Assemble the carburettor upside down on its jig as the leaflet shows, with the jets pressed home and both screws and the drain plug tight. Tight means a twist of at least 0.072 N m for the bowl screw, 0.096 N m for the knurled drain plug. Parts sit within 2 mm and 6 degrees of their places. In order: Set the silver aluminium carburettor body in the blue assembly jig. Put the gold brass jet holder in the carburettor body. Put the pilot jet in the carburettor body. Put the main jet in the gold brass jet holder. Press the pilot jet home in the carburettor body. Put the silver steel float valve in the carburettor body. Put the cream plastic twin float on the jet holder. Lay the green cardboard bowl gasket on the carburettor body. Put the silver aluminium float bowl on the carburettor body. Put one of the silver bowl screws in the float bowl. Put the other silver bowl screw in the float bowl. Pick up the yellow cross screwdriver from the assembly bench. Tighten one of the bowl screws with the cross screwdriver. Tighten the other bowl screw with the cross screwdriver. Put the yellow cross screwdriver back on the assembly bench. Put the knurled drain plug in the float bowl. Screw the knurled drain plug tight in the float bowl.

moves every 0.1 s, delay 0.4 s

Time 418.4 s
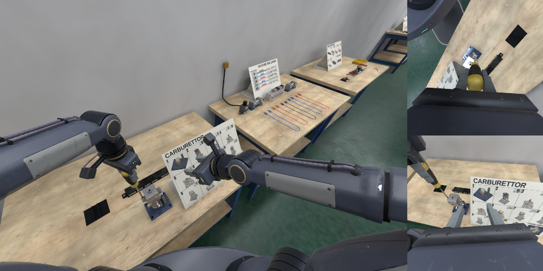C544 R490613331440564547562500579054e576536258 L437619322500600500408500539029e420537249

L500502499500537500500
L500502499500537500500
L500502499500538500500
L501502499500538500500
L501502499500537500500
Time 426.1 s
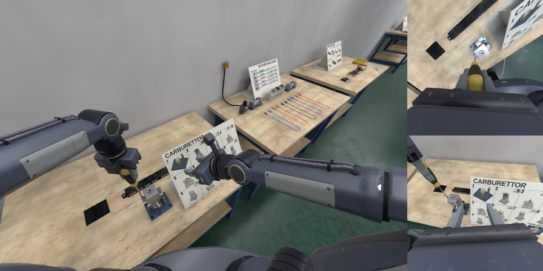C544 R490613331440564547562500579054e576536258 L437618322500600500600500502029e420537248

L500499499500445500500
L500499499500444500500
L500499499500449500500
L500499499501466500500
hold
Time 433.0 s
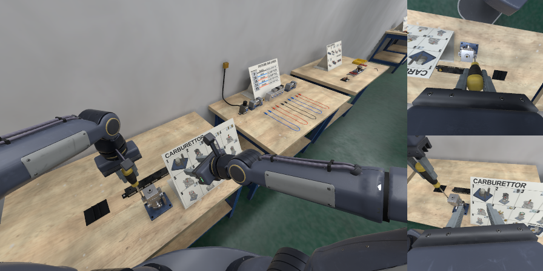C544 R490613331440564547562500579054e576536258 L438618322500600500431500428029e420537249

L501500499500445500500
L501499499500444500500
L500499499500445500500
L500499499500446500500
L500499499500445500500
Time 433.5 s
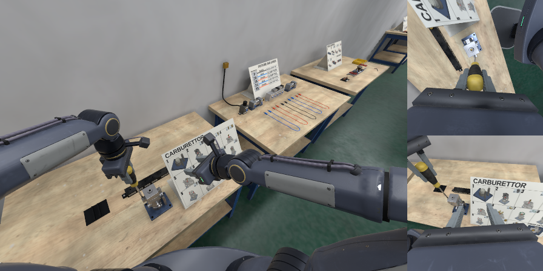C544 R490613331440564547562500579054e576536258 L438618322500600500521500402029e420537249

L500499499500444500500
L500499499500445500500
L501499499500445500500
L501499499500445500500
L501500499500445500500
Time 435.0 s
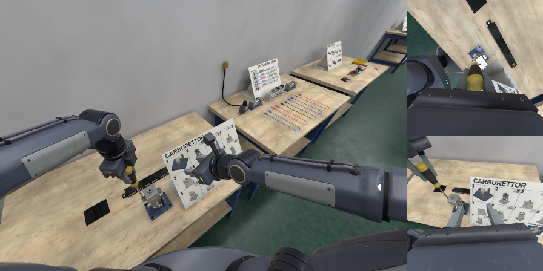C544 R490613331440564547562500579054e576536258 L438618322500600500500500600029e420537249

L500500498
L500501498
L500502499
L501503499
L501503499
L501503498500503500500
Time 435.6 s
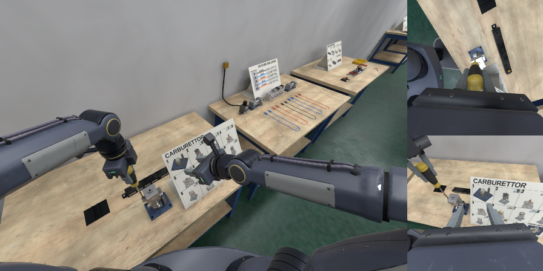C544 R490613331440564547562500579054e576536258 L438619321500600500488500599029e420537249

L501502498500521500500
L500502499500542500500
L500502499500554500500
L500502499500557500500
L500503499500556500500
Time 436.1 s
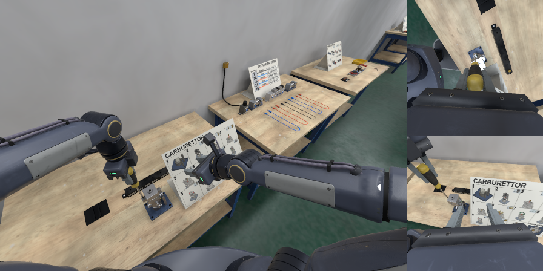C544 R490613331440564547562500579054e576536258 L438620322499600500492500600029e420537249

L500503499500556500500
L500503499500555500500
L500503499500557500500
L500503499499556500500
L500503499499556500500
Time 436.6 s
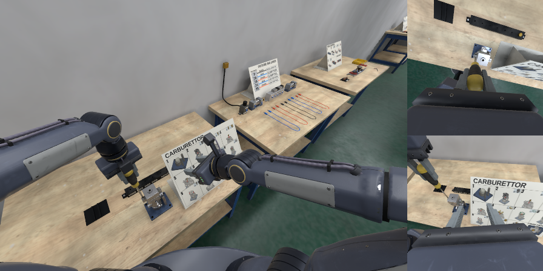C544 R490613331440564547562500579054e576536258 L438620322500600501575500567028e420537249

L500503498500555500500
L500503498500556500500
L500503498500555500500
L500503499500556500500
L500503498500556500500
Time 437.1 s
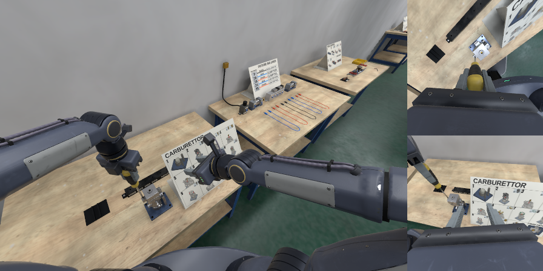C544 R490613331440564547562500579054e576536258 L438620322500600500597500474028e420537249

L500503498500557500500
L500503498500556500500
L500503499500556500500
L500503499500555501500
L500503499500555500500
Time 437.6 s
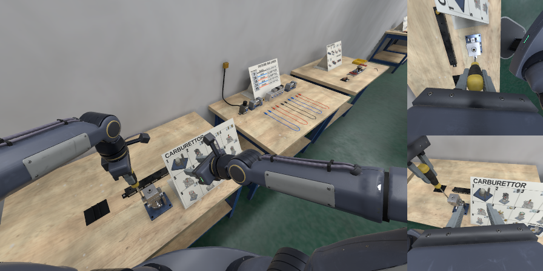C544 R490613331440564547562500579054e576536258 L438620322500600500532500405028e420537249

L500503499500557500500
L500503499500557500500
L500503499500556500500
L500503499500552500500
L500503499500533500500
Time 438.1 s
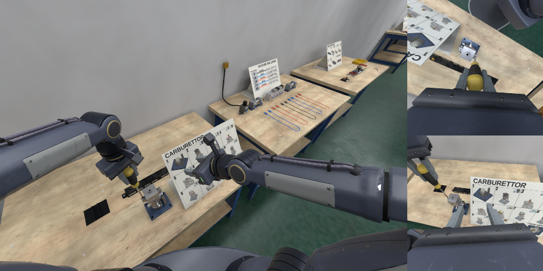C544 R490613331440564547562500579054e576536258 L438620322500600500440500420028e420537250

L500503499500514500500
hold
hold
hold
hold
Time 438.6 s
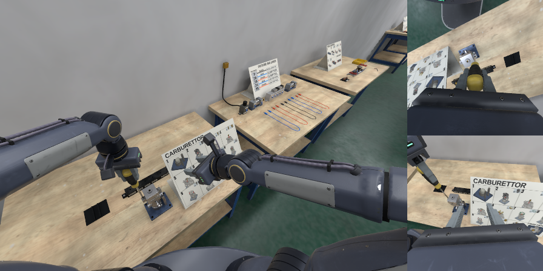C544 R490613331440564547562500579054e576536258 L438620322500600500401500486029e420537250

hold
L500501498
L500498498
L500496499
L500495499500497500500
L501496499500479500500
L501498499500459500500
L500499499500448500500
L500499499500445500500
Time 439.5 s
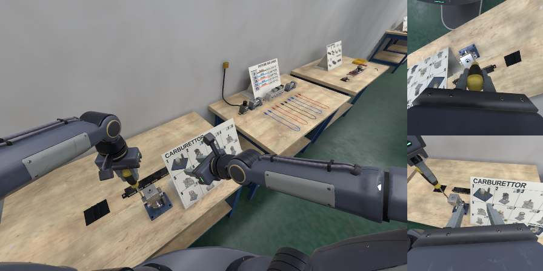C544 R490613331440564547562500579054e576536258 L438619321500600500401500487029e420537249

L500499499500444500500
L500499499500445501500
L500499499500446501500
L501499499500445500500
L501500499500445500500
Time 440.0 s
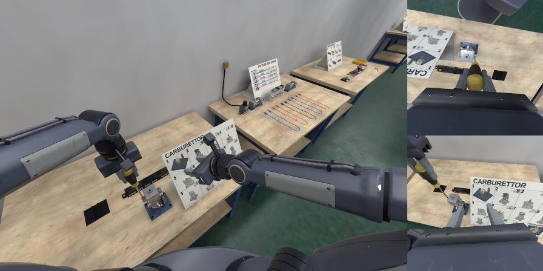C544 R490613331440564547562500579054e576536258 L438619321501600500431500427029e420537249

L501500499500444500500
L500499499500444500500
L500499499500444500500
L500499499500444500500
L501499499500446500500
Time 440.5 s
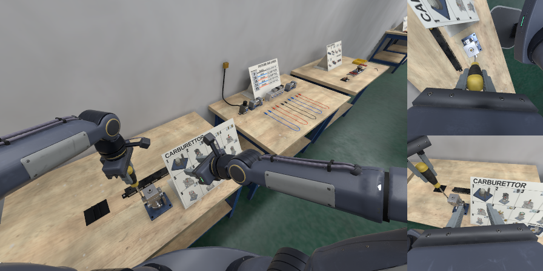C544 R490613331440564547562500579054e576536258 L438618322500600500521500402029e420537249

L501499499500446500500
L500499499500445500500
L500499499500445500500
L500499499500445500500
L500499499500444500500
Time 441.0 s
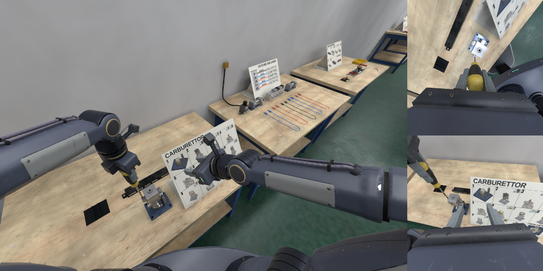C544 R490613331440564547562500579054e576536258 L438619322500600500593500464029e420537249

L500500499500445500500
L501500499500444500500
L501499498500445500500
L501499498500444500500
L500499498500448500500
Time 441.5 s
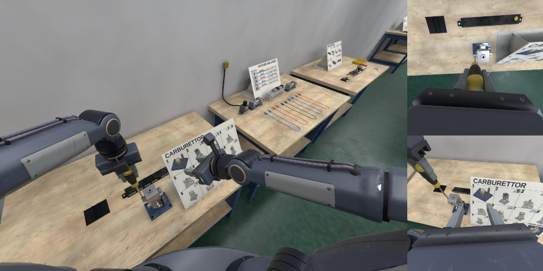C544 R490613331440564547562500579054e576536258 L438618322500600500582500557029e420537249

L500499499500467500500
hold
L500499499500498501500
hold
hold
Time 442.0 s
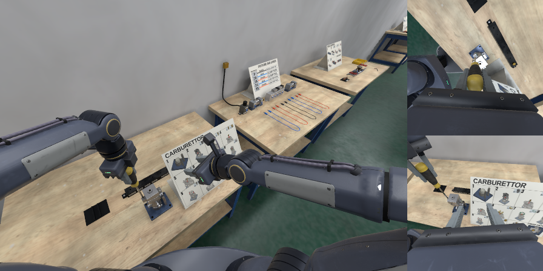C544 R490613331440564547562500579054e576536258 L438619321500600500500500600029e420537249

L501501499
L500502500
L500502500
L500502500
L500503499
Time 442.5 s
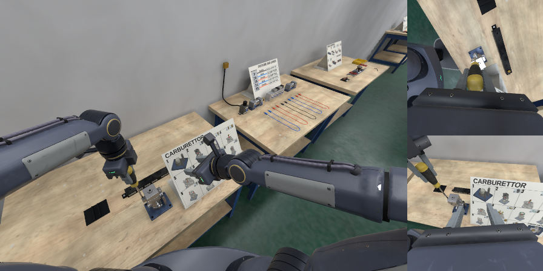C544 R490613331440564547562500579054e576536258 L438618321499600500488500599029e420537249

L500503499501503500500
L500503499501522500500
L500503499500542500500
L500503499500553500500
L500503499500555500500
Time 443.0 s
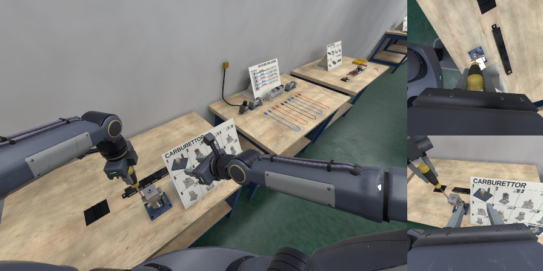C544 R490613331440564547562500579054e576536258 L438620322500600499488501599029e420537250

L500503499500556500500
L500503499500556500500
L500503499500557500500
L500503499500556500500
L500503499500555500500
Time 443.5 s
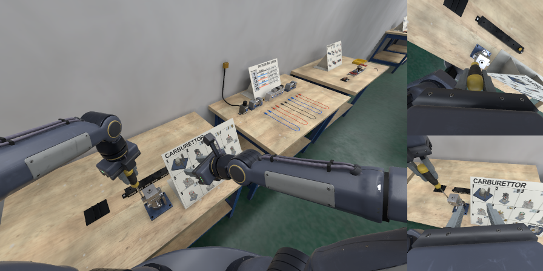C544 R490613331440564547562500579054e576536258 L437620322500600500553500585028e420537250

L500503499500556500500
L500503499500556500500
L500503499500556500500
L500503499500555500500
L500503499500555500500
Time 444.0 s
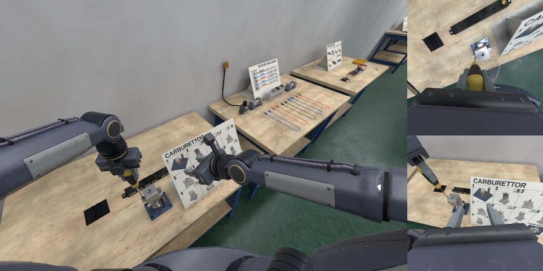C544 R490613331440564547562500579054e576536258 L437620322500600500600500503028e420537250

L500503499501556500500
L500503499501556500500
L500503499501557500500
L500503499501556501500
L500503499501555500500
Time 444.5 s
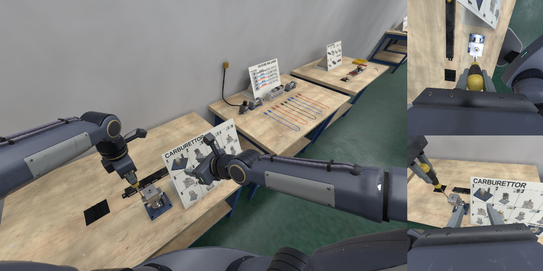C544 R490613331440564547562500579054e576536258 L438620322501600499558499419028e420537250

L500503499501557500500
L499503499500555500500
L500503499501556500500
L500503499501555500500
L500503499501552500500
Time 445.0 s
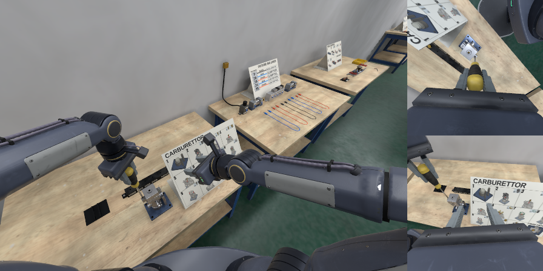C544 R490613331440564547562500579054e576536258 L438620322500600499465500406028e420537250

L500503499500533500500
L500503499500514500500
hold
hold
hold
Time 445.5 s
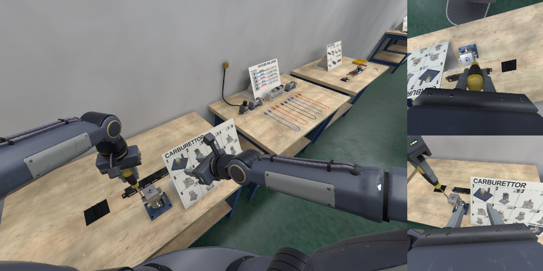C544 R490613331440564547562500579054e576536258 L438620322500600500403500475028e420537250

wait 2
L500501499
L500499499
L500497499
L500495499501497500500
L500496499500479501500
L501498499500458501500
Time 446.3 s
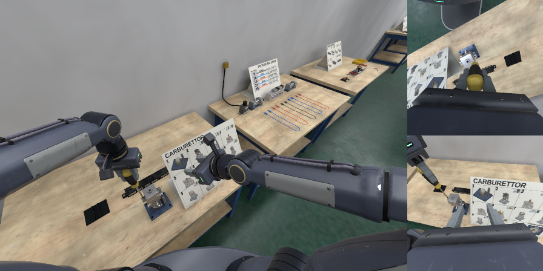C544 R490613331440564547562500579054e576536258 L438620322500600499401500487029e420537250

L501499500500447500500
L500499499500445500500
L500499499500445500500
L500499499500445500500
L501499499500445500500
